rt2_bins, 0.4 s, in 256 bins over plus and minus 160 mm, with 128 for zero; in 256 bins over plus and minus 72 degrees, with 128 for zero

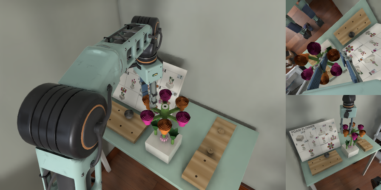R 478 137 296, 0 0 -100, 42 91 0, 46. Base. Camera 84 -157 842, 53 43 -73, 58 -81 -6

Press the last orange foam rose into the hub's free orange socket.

0 128 128 120 128 128 128 189 128 128 128
